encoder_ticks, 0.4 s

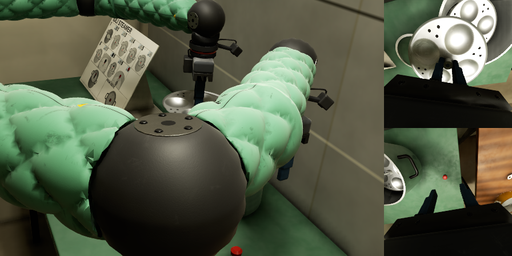R joints 110 66 -111 111 -84 84 -137, 713 -416 1031, 0 0 -100, 0 -100 0, 56. L joints 87 21 -83 99 -93 96 -127, 735 -83 1024, -1 0 -100, -44 -90 0, 21. Torso joints 667. Base. Camera 190 -975 1485, 46 76 -46, 88 -48 7
3301,2800,781,3307,1093,3005,488,56,3032,2283,1100,3179,995,3140,598,21,667,0,0,2048

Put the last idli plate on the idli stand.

3302,2800,782,3308,1093,3006,490,56,3039,2193,1095,3072,986,3131,532,0,667,0,0,2048
